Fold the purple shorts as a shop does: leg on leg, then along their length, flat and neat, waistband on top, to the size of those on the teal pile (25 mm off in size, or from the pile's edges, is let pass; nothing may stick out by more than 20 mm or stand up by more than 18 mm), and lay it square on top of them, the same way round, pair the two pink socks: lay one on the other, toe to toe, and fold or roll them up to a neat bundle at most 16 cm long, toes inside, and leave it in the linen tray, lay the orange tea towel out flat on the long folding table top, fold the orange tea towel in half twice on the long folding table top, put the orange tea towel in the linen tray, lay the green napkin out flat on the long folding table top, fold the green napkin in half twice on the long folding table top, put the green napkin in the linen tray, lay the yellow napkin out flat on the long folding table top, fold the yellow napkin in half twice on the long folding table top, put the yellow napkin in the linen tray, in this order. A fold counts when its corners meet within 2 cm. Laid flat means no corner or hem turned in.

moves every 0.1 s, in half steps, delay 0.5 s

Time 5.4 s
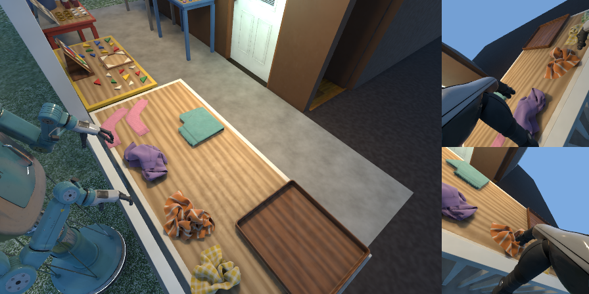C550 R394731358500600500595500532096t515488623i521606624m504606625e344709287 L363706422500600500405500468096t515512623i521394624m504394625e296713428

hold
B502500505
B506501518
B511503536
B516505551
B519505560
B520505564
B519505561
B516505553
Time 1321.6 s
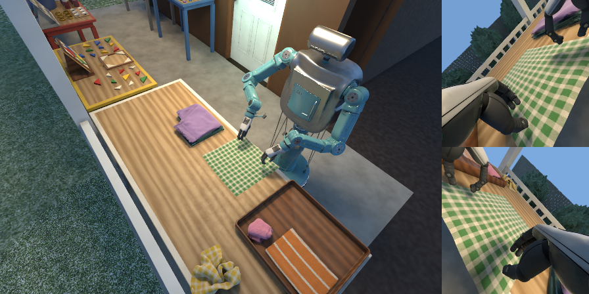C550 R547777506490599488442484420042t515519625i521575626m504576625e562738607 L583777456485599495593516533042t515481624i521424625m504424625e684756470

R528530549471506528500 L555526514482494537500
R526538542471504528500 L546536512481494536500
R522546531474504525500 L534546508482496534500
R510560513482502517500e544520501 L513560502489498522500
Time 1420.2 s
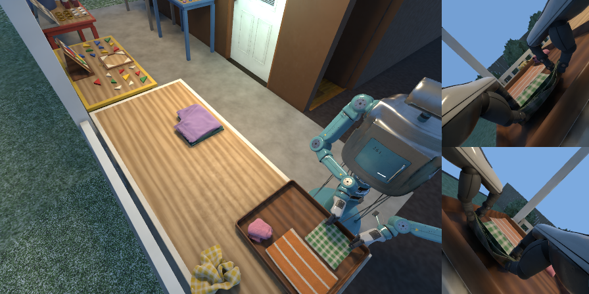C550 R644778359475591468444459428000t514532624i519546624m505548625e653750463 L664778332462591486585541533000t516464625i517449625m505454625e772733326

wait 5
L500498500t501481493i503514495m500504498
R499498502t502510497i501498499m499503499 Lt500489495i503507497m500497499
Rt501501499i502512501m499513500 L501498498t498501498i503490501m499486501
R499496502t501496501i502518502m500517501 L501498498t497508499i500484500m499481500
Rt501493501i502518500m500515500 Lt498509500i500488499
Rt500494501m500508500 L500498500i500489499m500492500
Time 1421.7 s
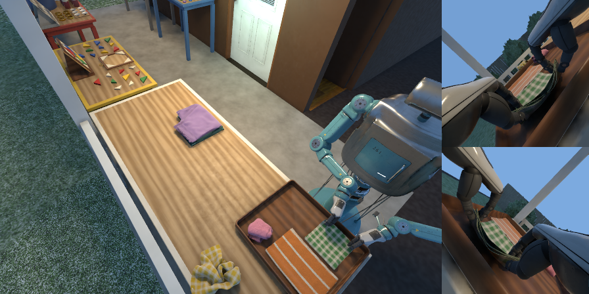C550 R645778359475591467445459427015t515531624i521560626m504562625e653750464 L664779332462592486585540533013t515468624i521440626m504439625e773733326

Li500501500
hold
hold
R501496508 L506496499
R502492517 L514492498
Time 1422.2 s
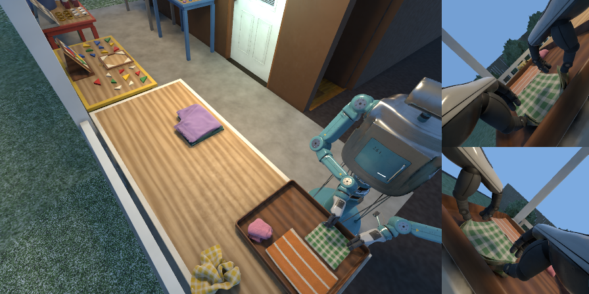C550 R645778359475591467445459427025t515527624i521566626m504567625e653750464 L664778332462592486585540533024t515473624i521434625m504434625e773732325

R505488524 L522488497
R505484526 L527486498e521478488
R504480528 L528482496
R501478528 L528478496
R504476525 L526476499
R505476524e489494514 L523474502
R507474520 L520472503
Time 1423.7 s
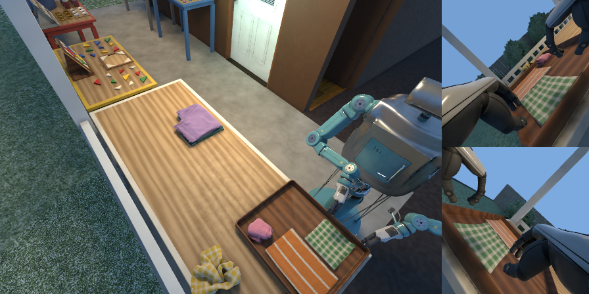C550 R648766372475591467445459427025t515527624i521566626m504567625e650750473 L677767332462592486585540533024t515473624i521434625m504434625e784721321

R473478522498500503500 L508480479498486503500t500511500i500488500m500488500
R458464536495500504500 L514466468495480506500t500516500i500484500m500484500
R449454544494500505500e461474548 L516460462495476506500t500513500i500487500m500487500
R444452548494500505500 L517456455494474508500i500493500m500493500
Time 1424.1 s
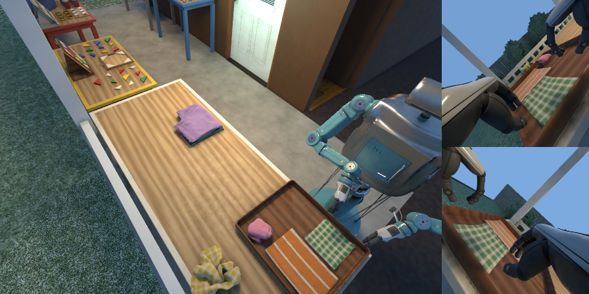C550 R648766372475591467445459427025t515527624i521566626m504567625e650750473 L677766332462592486585540533024t515473624i521434625m504434625e784721321

R442454547494502505500 L517456455494474508500
R442454547494502505500 L517456455494474508500
R447454543492500507500e468460556 L514458458495476506500
R456462535494500505500 L511466466496480505500
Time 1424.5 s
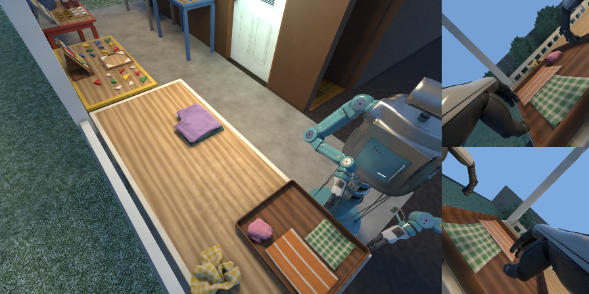C550 R640759379473589465446455429026t515527624i521567626m504567625e644747481 L680760326461590479579544543054t515487624i521418625m504418625e786719321

R469474524 L509478474496486505500
R485488514 L505488486498492503500
R494496505499500502500
L500500500
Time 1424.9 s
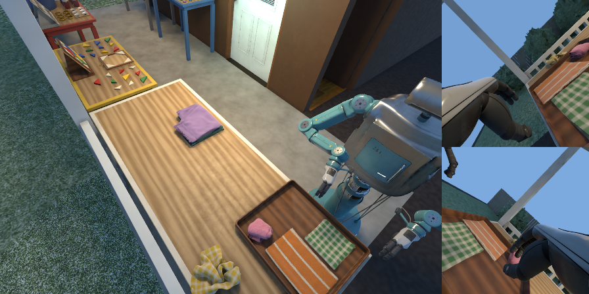C550 R628749388469586460447450431026t515526624i521567626m504567625e637740493 L683750316461586468567550554060t515491624i521416625m504416625e787716320

hold
hold
hold
hold
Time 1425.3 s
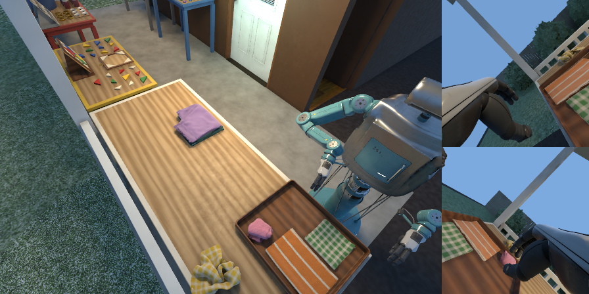C550 R624745392468585459448448432026t515526624i521567626m504567625e635736498 L684747313461585465562552558060t515491624i521416625m504416625e788715320

B503497494
B509492485
B516486474
B522481463
B527476453
B532472445
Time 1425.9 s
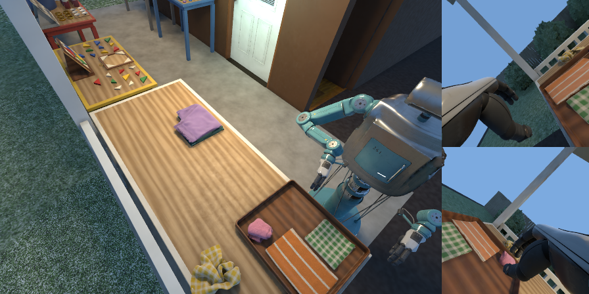C550 R623745392467585459448447433026t515526624i521567626m504567625e635736498 L683747313461585465563552558060t515491624i521416625m504416625e786715319

B536467438
B539464431
B541461426
B543459423
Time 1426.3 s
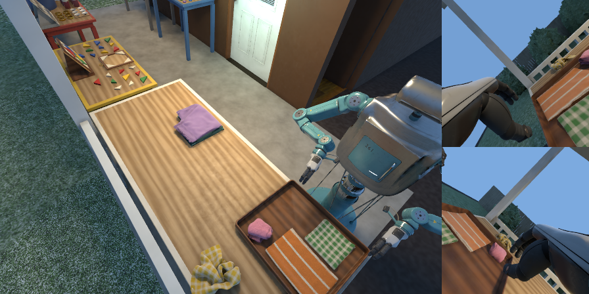C550 R607745406463585462441447439026t515526624i521567626m504567625e630736510 L658747320458585469569552551060t515491624i521416625m504416625e762715316

B544458422
B543458422
B542459423
B541461426
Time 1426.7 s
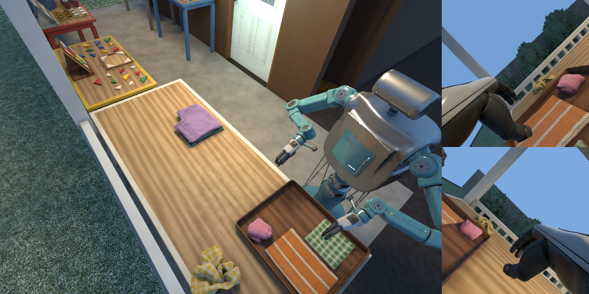C550 R580745436456585471430447452026t515526624i521567626m504567625e624736533 L612747342452585478577552535060t515491624i521416625m504416625e713715317

B539464430
R501500498 B536467436
B532471444
B528475452
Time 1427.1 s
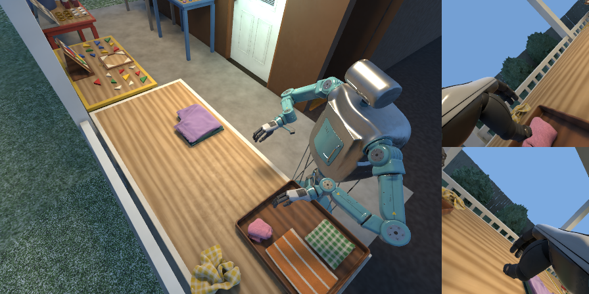C550 R557745478451585482420448470026t515526624i521567626m504567625e623736562 L567747379449585490584552516060t515491624i521416625m504416625e658715330

B522480461
B516486472
B510492483
B505497493
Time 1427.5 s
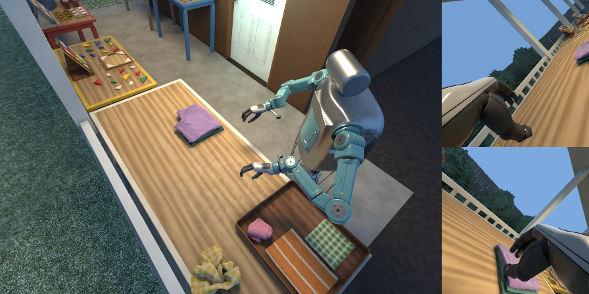C550 R547745515448585492416448486026t515526624i521567626m504567625e627736585 L536747417448585500585552499060t515491624i521416625m504416625e617715351

hold
hold
hold
hold
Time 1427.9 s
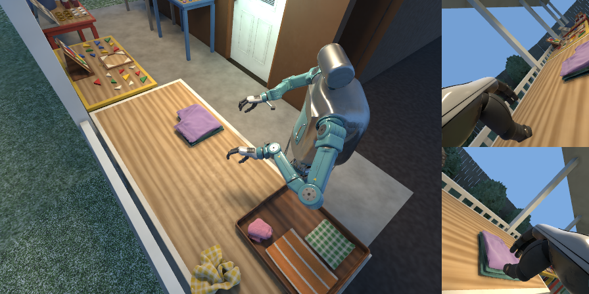C550 R544745534448585496415447494026t515526624i521567626m504567625e631736595 L525747436448585505585552492060t515491624i521416625m504416625e599715363

hold
L500502477500494500500
L499504452499488502500
L498508423500482503500
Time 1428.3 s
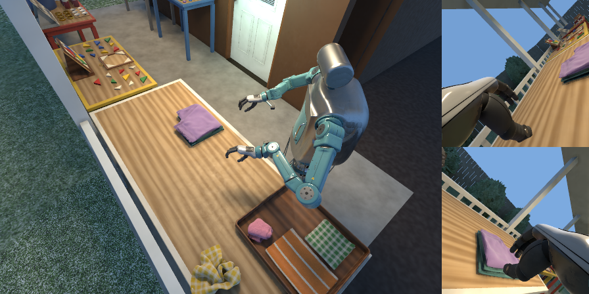C550 R544745533448585497415447494026t515526624i521567626m504567625e631736595 L525747436448585505585552492060t515491624i521416625m504416625e599715363

L498510406500478503500
L497510398499476504500
L496510396499474504500
L491512396500474503500
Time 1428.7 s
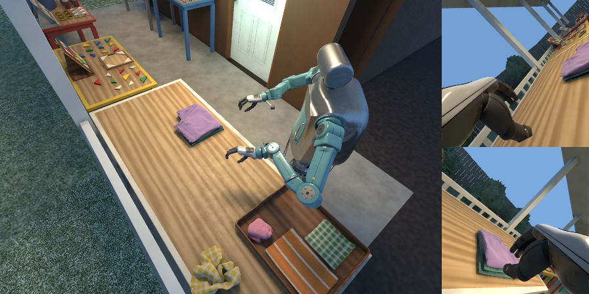C550 R544745534448585497415447494026t515526624i521567626m504567625e631736595 L525748431447585503585553495060t515491624i521416625m504416625e600713361

L491512396500474503500
L490514397499478504500
L491516398498480503500
L490520397498482503500
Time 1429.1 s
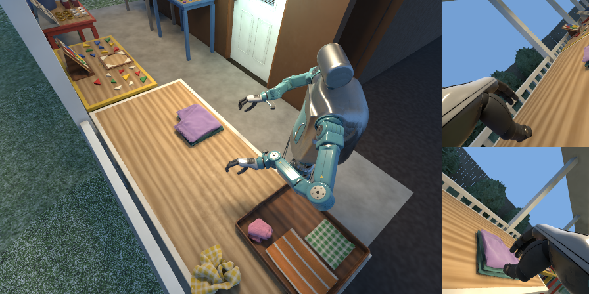C550 R544745534448585497415447494026t515526624i521567626m504567625e631736595 L524750411445583494583555509060t515491624i521416625m504416625e606700355

L487522398498482503500
L487524398498484503500
L486526399498484503500
L483526400498482503500
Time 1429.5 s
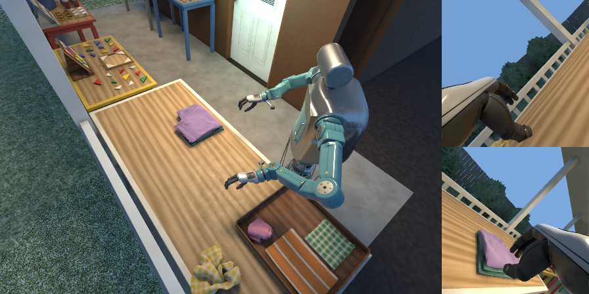C550 R544745534448585497415447494026t515526624i521567626m504567625e631736595 L522753389445582485579557522060t515491624i521416625m504416625e607689353

L483528402498484503500
L486524422498488503500
L491518446499490502500
L495510474
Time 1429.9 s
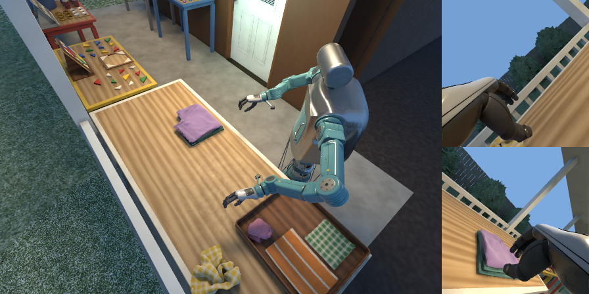C550 R544745534448585497415447494026t515526624i521567626m504567625e631736595 L519757367445580478574560530060t515491624i521416625m504416625e608686353

hold
L500500500
hold
hold
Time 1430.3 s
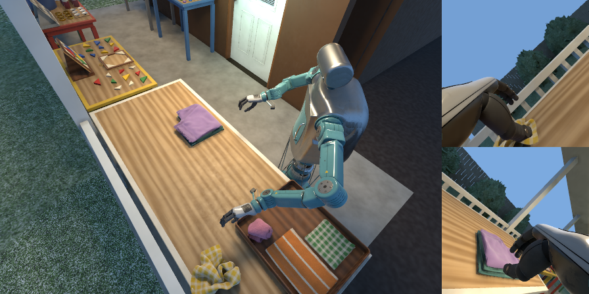C550 R544745534448585497415447494026t515526624i521567626m504567625e631736595 L516762350446579472570561537060t515491624i521416625m504416625e608690353

hold
hold
L503500500
hold
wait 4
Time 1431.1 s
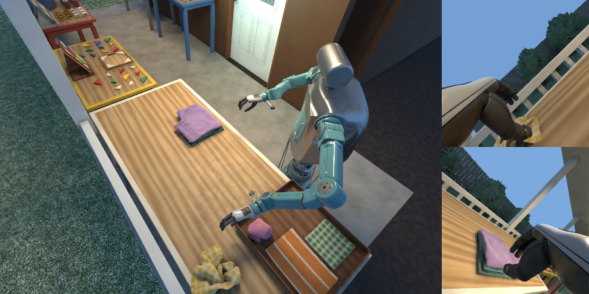C550 R544745534448585497415447494026t515526624i521567626m504567625e631736595 L516763349446579471570561537060t515491624i521416625m504416625e608690353

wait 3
L500500497
L498500493
L498502489
L498502489
L501502488501498498500
L501502488
L498502489
L498502489
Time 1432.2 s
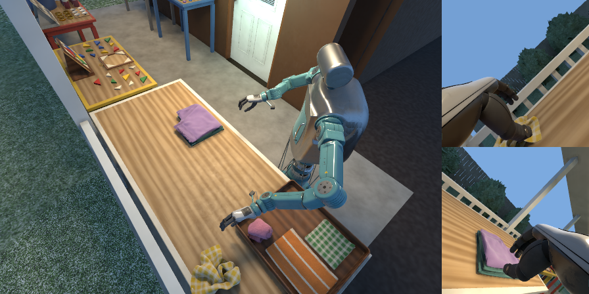C550 R544745534448585497415447494026t515526624i521567626m504567625e631736595 L516763348446579471570561537060t515491624i521416625m504416625e608690353

L498502489501498498500
L501502488
L500502490
L498504489
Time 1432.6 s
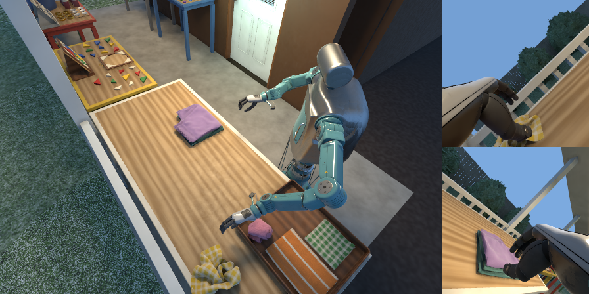C550 R544745534448585497415447494026t515526624i521567626m504567625e631736595 L516763345447580471570561538060t515491624i521416625m504416625e608690353

L498504489
L498504489501498498500
L501504488
L500502490
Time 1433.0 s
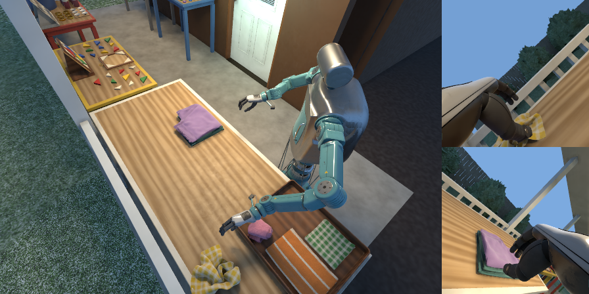C550 R544745534448585497415447494026t515526624i521567626m504567625e631736595 L515764343448580471570560539060t515491624i521416625m504416625e608690353

L498504489
L498506489
L498506489501498498500
L498506489
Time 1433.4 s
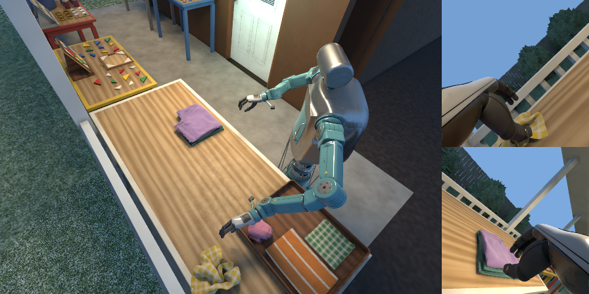C550 R544745534448585497415447494026t515526624i521567626m504567625e631736595 L515765341448581471570559540060t515491624i521416625m504416625e608690353

L497504490
L498504489
L498504489
L500506490501498498500
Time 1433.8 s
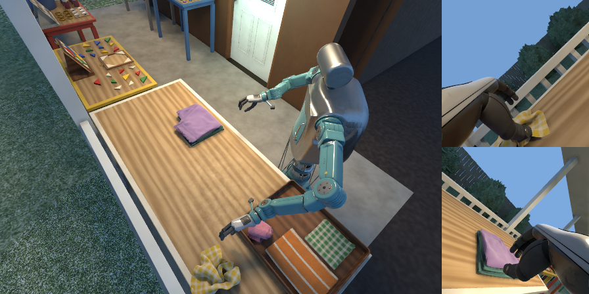C550 R544745534448585497415447494026t515526624i521567626m504567625e631736595 L515766338449581471570559540060t515491624i521416625m504416625e608691353

L499506492
L497506490
L497508490
L497506490501498498500
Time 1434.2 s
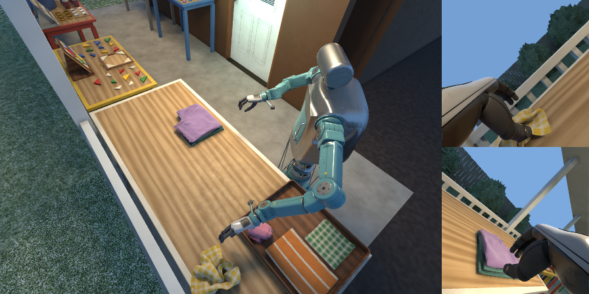C550 R544745534448585497415447494026t515526624i521567626m504567625e631736595 L515767336449581471570558541060t515491624i521416625m504416625e608692353

L497506490
L497506490
L497508490
L497506490
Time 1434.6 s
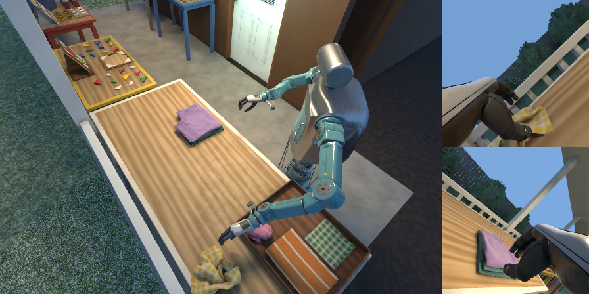C550 R544745534448585497415447494026t515526624i521567626m504567625e631736595 L514768334450582471570558542060t515491624i521416625m504416625e608694354

L497506490501498498500
L497506490
L496508492
L496508492
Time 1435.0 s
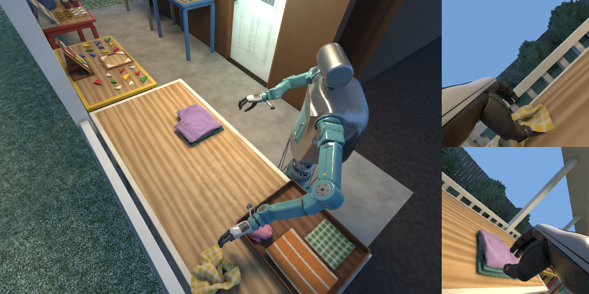C550 R544745534448585497415447494026t515526624i521567626m504567625e631736595 L514769332451582471570557543060t515491624i521416625m504416625e608695354

L496508492501500498500
L497508490501498498500
L497508490
L498508493
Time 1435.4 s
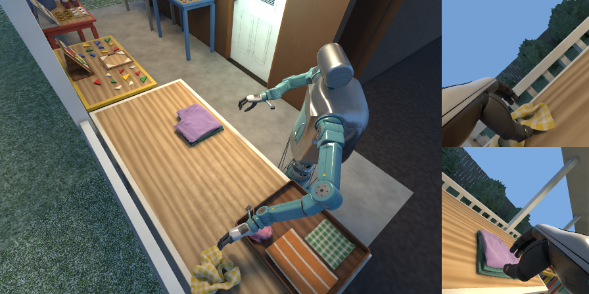C550 R544745534448585497415447494026t515526624i521567626m504567625e631736595 L513771330452583471570556544060t515491624i521416625m504416625e607697354

L496508492
L496508492
L496508492
L496510495
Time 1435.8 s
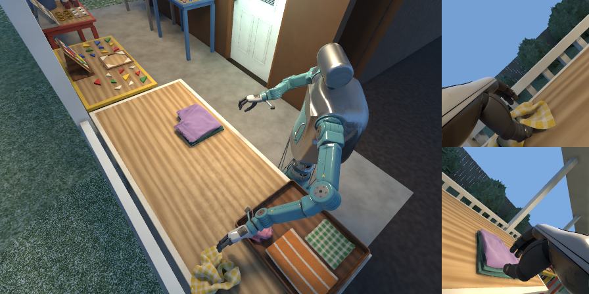C550 R544745534448585497415447494026t515526624i521567626m504567625e631736595 L513773328453583471570555545060t515491624i521416625m504416625e607700355

L496510495
L496510495
L498510493
L498510493
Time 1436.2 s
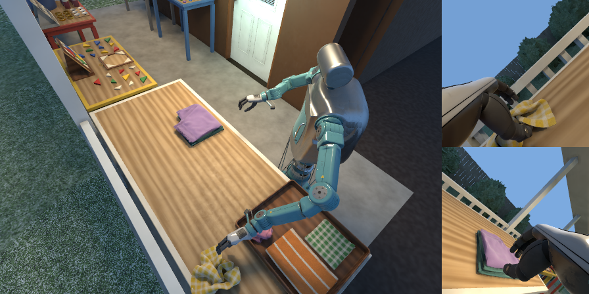C550 R544745534448585497415447494026t515526624i521567626m504567625e631736595 L512774326453583471570555545060t515491624i521416625m504416625e607702355

L496510495
L496510495
L496510495
L496510495
